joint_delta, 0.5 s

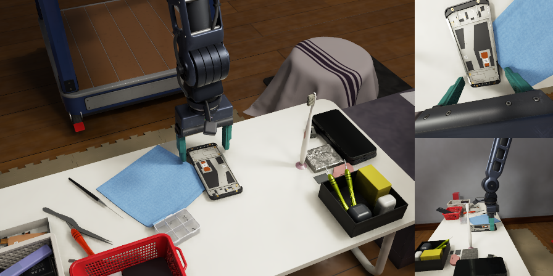R joints -4 88 1 74 -3 18 7, 878 -27 22, 0 0 -100, -2 -100 0, 90. Camera 1554 -300 716, -68 28 -67, 39 92 -1

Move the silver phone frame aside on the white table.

R500507500493500499500470
